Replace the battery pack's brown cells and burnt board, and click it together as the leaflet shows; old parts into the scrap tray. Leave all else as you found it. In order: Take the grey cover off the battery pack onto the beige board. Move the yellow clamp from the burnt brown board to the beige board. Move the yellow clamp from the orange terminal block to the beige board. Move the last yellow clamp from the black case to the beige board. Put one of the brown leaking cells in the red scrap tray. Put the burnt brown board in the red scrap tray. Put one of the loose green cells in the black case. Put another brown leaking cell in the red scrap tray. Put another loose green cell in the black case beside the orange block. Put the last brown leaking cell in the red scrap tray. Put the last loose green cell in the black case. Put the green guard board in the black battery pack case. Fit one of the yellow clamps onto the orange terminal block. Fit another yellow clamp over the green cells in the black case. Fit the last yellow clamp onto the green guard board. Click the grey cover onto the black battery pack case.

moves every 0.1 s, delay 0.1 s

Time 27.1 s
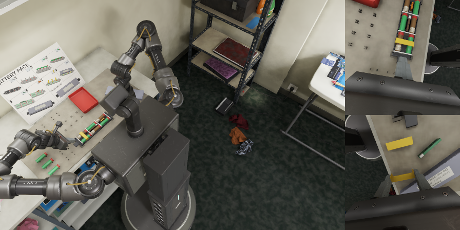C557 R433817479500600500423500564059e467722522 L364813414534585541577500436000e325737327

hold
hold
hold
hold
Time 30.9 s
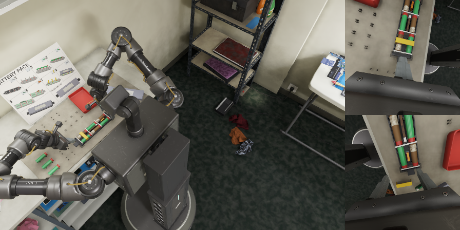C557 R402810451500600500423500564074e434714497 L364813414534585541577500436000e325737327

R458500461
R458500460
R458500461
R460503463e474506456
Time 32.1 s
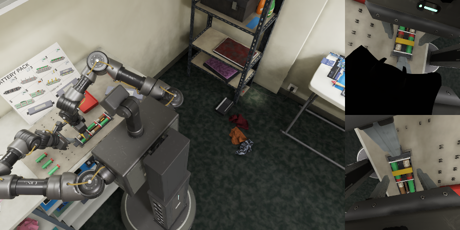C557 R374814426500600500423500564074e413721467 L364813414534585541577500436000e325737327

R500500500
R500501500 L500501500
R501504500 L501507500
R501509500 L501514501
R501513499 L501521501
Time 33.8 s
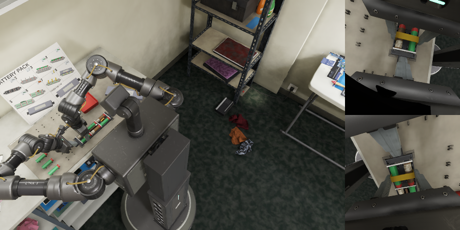C557 R374822425500600500423500563059e411726467 L365822414534584542577501436000e324744329

R500496500
R500492500
R500485500
R500478502
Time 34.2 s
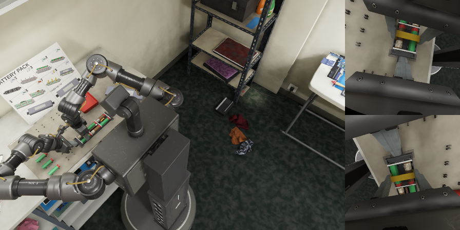C557 R374819425500600500423500563059e412725467 L365822414534584542577501436000e324744329

R501474510
R504475521e514479516 L500506500
R507483537e518483527 L500501500
R510492548e521490536 L500493500
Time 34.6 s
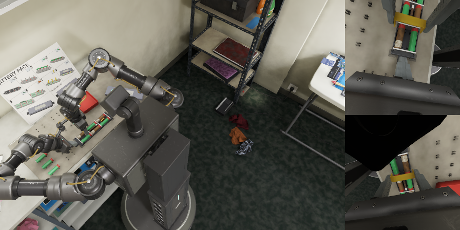C557 R376810432500600500423499563059e417717473 L365822414534584542577500436000e324744329

R511499555e523496541 L499479499
R512500556e524497540 L498467497498500501538
R513500557e526498539 L495467489496500503500
R513500556e526499535 L491476481493500505500
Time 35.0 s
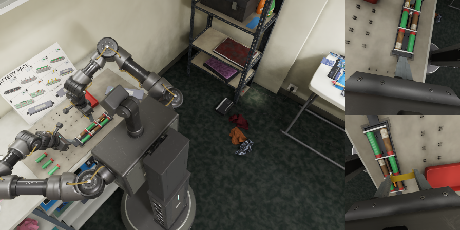C557 R381810454500600500423500563059e426716489 L364813412532586539577500436000e325736327

R513500557e527499533 L484488471489500508500e507473493
R512500556e528499530 L479496463486500510500e506474495
R512500556e527500528 L477500458485500512500e507477495
R513501555e526501525 L477500457485500512500e506480496
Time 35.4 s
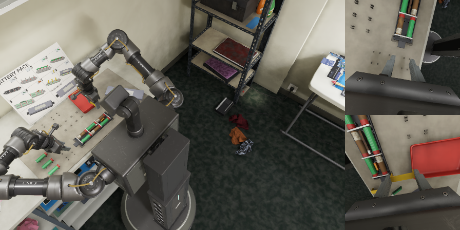C557 R386810476500600500423500563059e437716501 L356809399521595525577500437038e327727324

R511508548e520506521 L477500456484500513500
R509516539e514511517 L477501457485500512500
R506521526e506513511 L479505461486500511500
R503518514 L482509467489500508500
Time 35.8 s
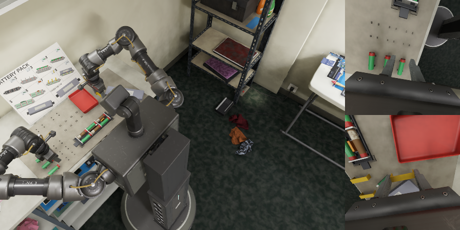C557 R390815492500600500423500563059e444719508 L347810383505600507578500437038e329721322

R500511504 L487511476493500505500
L492511485497500503500
L497508492
hold
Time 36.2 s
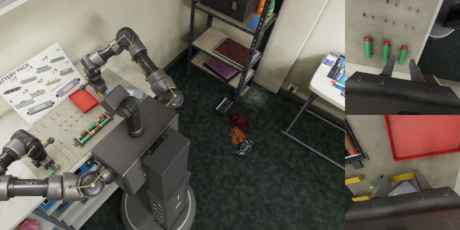C557 R390817493500600500423500563059e443721509 L344813377500600501578500437038e329722321

hold
hold
hold
R501506499 L500500500
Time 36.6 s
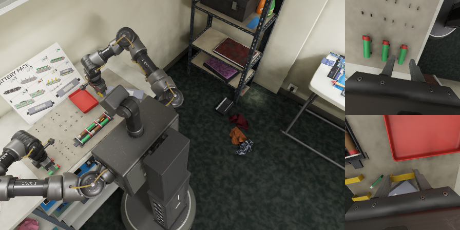C557 R390817493500600500423500563059e443721509 L344814376500600500578500437038e329723321

R501512499
R501514499
R500512500
R500507500
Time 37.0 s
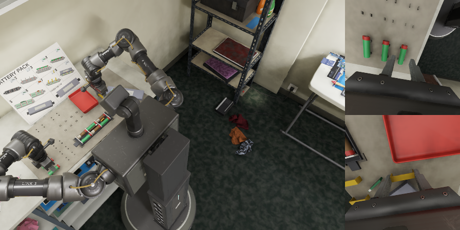C557 R390821493500600500423500563059e443723509 L344814376500600500577500437038e329723321

hold
hold
R500500499500500500514
R500500500500500499510
hold
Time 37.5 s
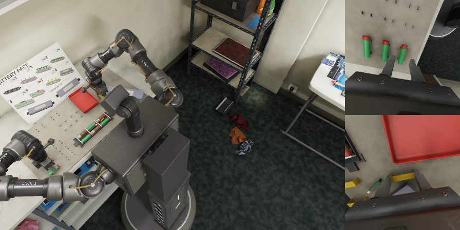C557 R390823493500600500423500563062e442725509 L344814376500600500577500437038e329723321

R500500500500500500500
hold
hold
hold
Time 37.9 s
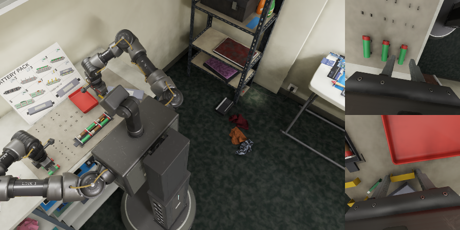C557 R390823493500600500423500563069e442725509 L344814376500600500577500437038e329723321

hold
R500493500
R500486500
R500475498500500501500
R501469495499500502460
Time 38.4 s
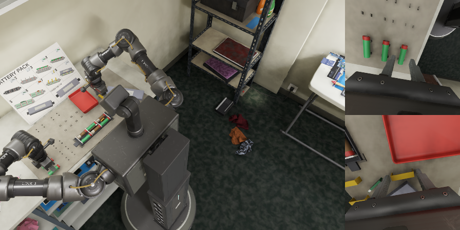C557 R390820493500600500423500563069e443723509 L344814376500600500577500437038e329723321

R500472485497499506460
R500481475495498509460
R500491465493497513461e520499513
R499497460491497516500e520505515
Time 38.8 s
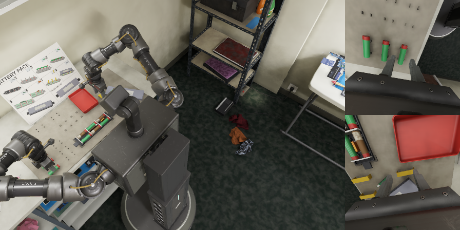C557 R390810486491600496422496562041e450718512 L344814376500600500577500437038e329723321

R500500457491497517500
R500500455491496517500
R500500455490496517500
R499500456490497517500
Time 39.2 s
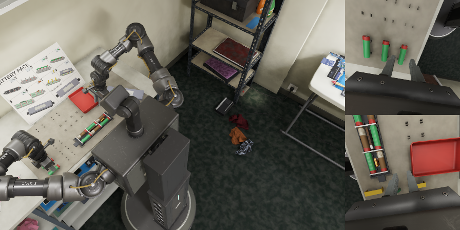C557 R389809469470594484421484559023e456723517 L344814376500600500578500437038e329723321

R499500456490497517500
R499500455491496517500
R500500456491496517500e498527506
R500500457491497517500
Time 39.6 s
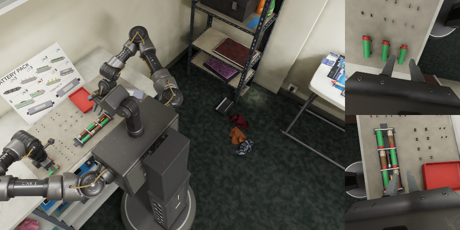C557 R389810454452584473423475559023e456730520 L344814376500600500578500437038e329723321

R500504460492498515500
R500507465493498512500
R500511475495498508500
R500511484
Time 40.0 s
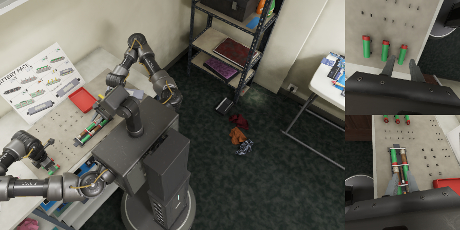C557 R388811437437568463427465559023e452747521 L344814376500600500577500437038e329723321

R500508492
R500503497500500501500
hold
hold
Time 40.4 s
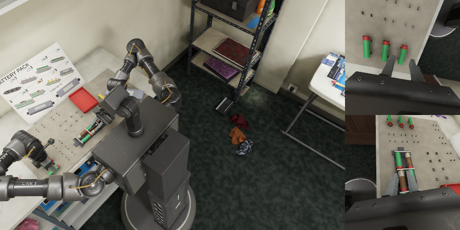C557 R388814434436566461428464559023e451750520 L344814376500600500577500437038e329723321

hold
hold
hold
R500506500
R501512501500501500500
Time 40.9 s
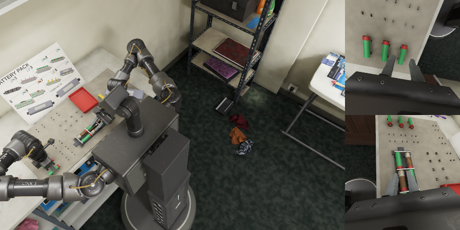C557 R388814434436566461428464559023e452751520 L344814376500600500577500437038e329723321

R501516502
R500515501
R500510500
hold
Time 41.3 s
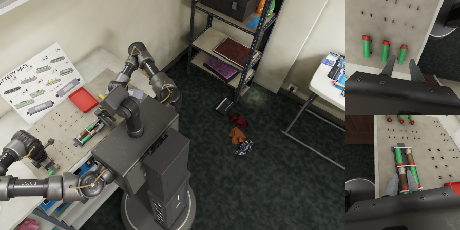C557 R388820434435566462428464560023e452758521 L344814376500600500577500437038e329723321

hold
R500501500500500500489
hold
hold
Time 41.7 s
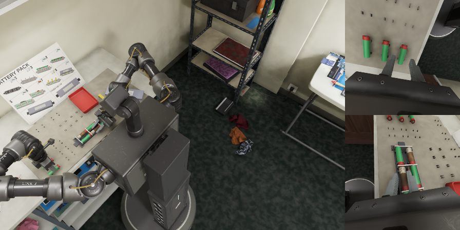C557 R388820434435566462428464560017e453758521 L344814376500600500578500437038e329723321

R500500500
hold
hold
R500497500
R500493500
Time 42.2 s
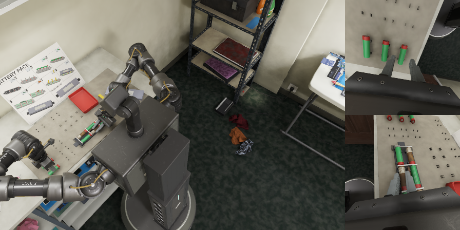C557 R388820434435566462428464560016e453758521 L344814376500600500578500437038e329723321

R500484500
R500476501
R496471507499500498500e503464501
R492473516497500496500e513467505
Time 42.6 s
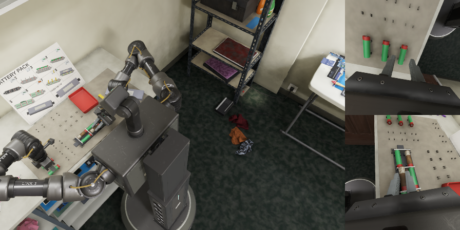C557 R388813435435566462428464560016e452748521 L344814376500600500578500437038e329723321

R485482531495501494500e525478511
R481493543493502492500e530493513
R477497551492503491500e529498513
R476499552491503491500e522499509
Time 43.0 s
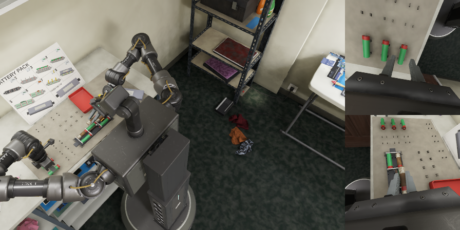C557 R383807445440568459427473563016e460743524 L344814376500600500578500437038e329723321

R475499552491503491500
R476501551492503490500
R478505548493502491500
R481509542494502493500
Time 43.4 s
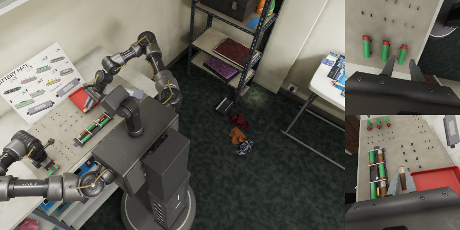C557 R373807468448570452427493568016e465743526 L344814376500600500578500437038e329723321

R486512530496501496500
R492513517
R497509506
hold
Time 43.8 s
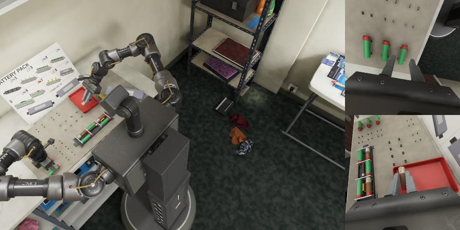C557 R368812479451570448427500569016e463747526 L344814376500600500578500437038e329723321

R500500500
hold
hold
R501504499
R501509498500500499500
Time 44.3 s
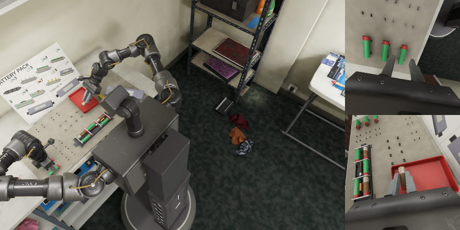C557 R368813479451571449428500569016e463747526 L344814376500600500577500437038e329723321

R501514497
R501516497e497506500
R501514498
R501509499
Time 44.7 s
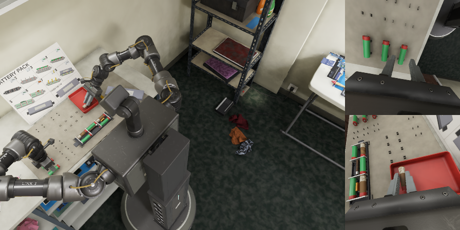C557 R369818478452571449428500569016e462749525 L344814376500600500577500437038e329722321

R501506500
hold
hold
R500501501500501500515
R500501501500501500507
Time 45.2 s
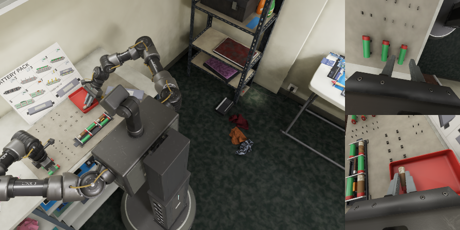C557 R369820478451571449428500569016e462750525 L344814376500600500577500437038e329723321

hold
hold
hold
hold
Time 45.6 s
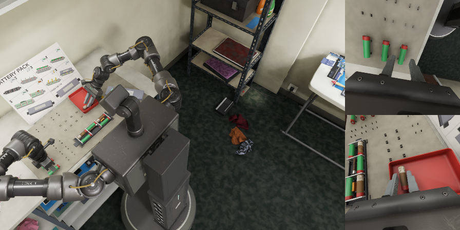C557 R369820478451571449428500570023e462750525 L344814376500600500577500437038e329723321

hold
hold
R500493500
R500485499500500500491
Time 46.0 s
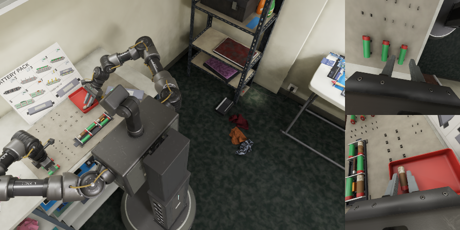C557 R369819478451571449428500569023e462750525 L344814376500600500578500437038e329723321

R502477495503500499500
R505475489506500498500
R508479481512501497500
R511488475516502495500e482466487
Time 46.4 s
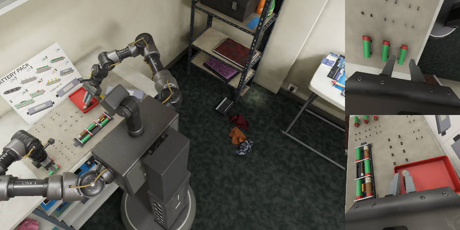C557 R370811475452574453428498570014e462745525 L344814376500600500577500437038e329723321

R512495471519502495500
R513499470520502495500
R513500470520502495500
R514500471520502495500
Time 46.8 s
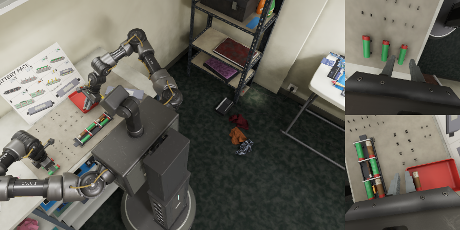C557 R375810463457587478430483569014e450729516 L344814376500600500578500437038e329723321

R514500471520502494500
R513500470520502494500
R512499470520502495500e453466434
R513500470520502495500
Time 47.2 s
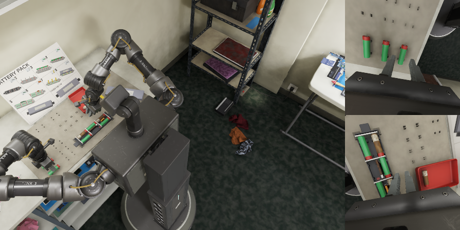C557 R380809451463593503430470565014e432717496 L344814376500600500578500437038e329723321

R514503472519502495500
R513508474516502496500
R510511479511502497500
R506512486
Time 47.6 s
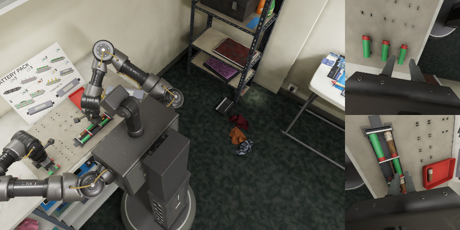C557 R385812441469592524430460559014e418711471 L344814376500600500578500437038e329723321

R503508494502500499500
hold
R501500500500500500500
hold
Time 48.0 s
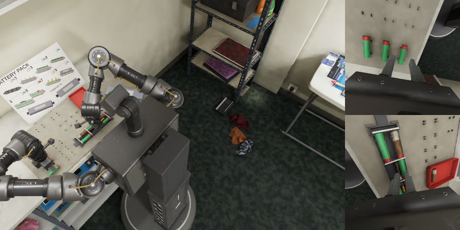C557 R385814439469592526430460559014e416713467 L344814376500600500577500437038e329723321

hold
hold
hold
hold
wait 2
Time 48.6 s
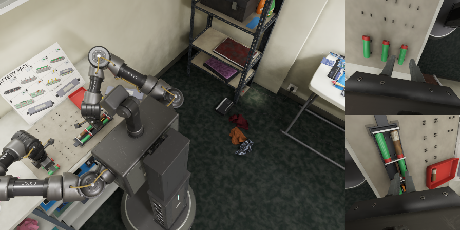C557 R386814439469592526430460559014e416713468 L344814376500600500578500437038e329723321

R501500500
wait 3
R500504500 L500505500499500500500
R500508499 L500510500
R500514499500499501500 L499516500
R499517499 L499519500500501500500
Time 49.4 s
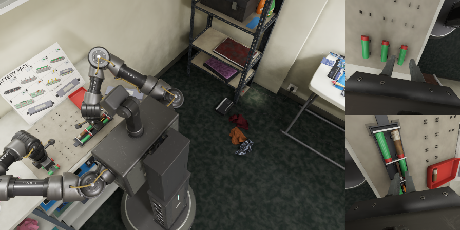C557 R386816439469592526430460559014e415715467 L344816376500600499577499437038e328725323

R500516500 L500518500
R500511500 L500513500
R500506500 L500507500
hold
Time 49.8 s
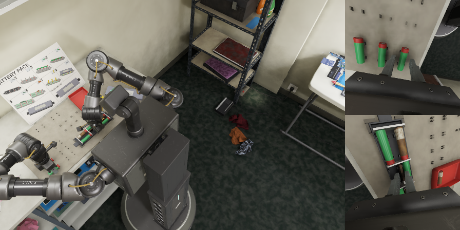C557 R385821439468591526430459558014e413719467 L343823376500600499577499436038e327729324

hold
R501500500500500500486 L501500500500500500475
hold
hold
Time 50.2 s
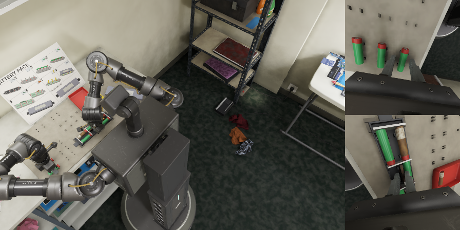C557 R385822439468591526430459558010e413719467 L343823376500600499577500436038e327729324

R500500500
hold
hold
hold
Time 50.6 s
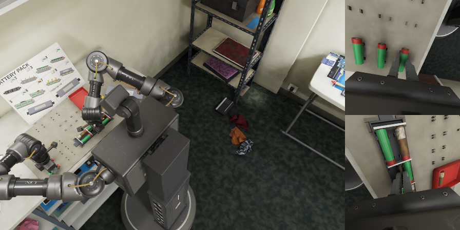C557 R385822439469592525429460558005e413719467 L343823376500600499577500436017e327729324

L500500500500500500495
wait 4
R500500500499500498500
R500500500497500496500
R500499501493500491500
R500499501491500488500e510500524
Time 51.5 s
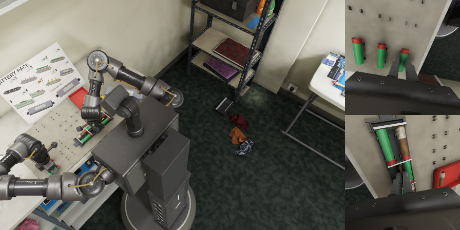C557 R386821439473593523428464559005e415720471 L343823376500600499577500436017e327729324

R499497501489500487500
R499495500489500488500 L500498500
R500493500492500490500 L500492500
R500491500495500494500 L500484501
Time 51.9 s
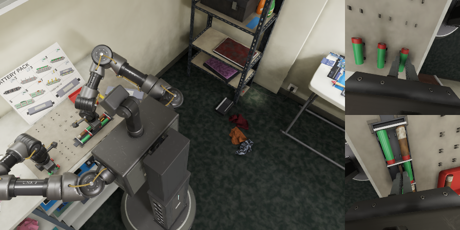C557 R385820439489599508423486563004e419720479 L343823376500600499577499436017e327728324

R500483502498500497500 L503473503e506479499
R497474505 L507466508e508473504
R491475517499501499500 L516471521
R483483529 L525484533
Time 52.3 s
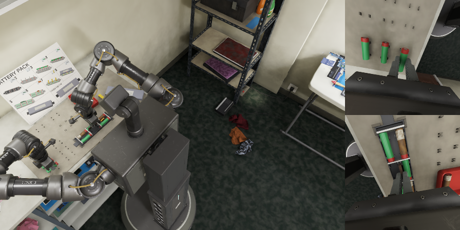C557 R384813440493600506423491563004e422715482 L345812378500600500577500436017e329720326

R475492542499502499500 L531495543
R471498549499502498500e507501512 L533499548
R470500550499502498500 L535500549
R470499549499502499500 L536500548e514493562
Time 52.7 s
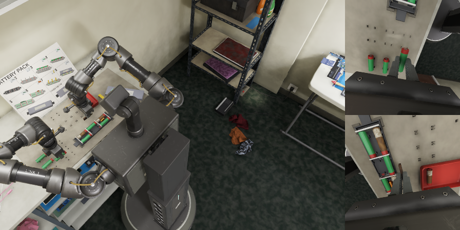C557 R375810457496600504424495565004e425716486 L357810395500600499577499436017e332716349

R470499549499502499500 L536500547e518495560
R470500550499502499500 L536500548e521496558
R469501550499502499500 L536500548
R469501550499502499500 L536500548
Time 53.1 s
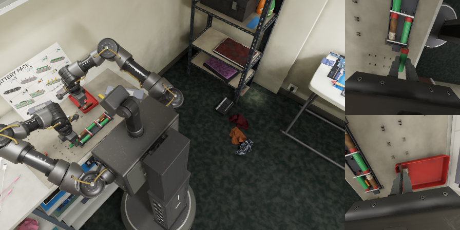C557 R363810476498600501426498567004e422720486 L371810413500600499577499436017e340715372

R471502548499502499500 L535500547
R474505543500502499500 L533501544
R480508531 L527505536
R487510518 L519511525e518508527
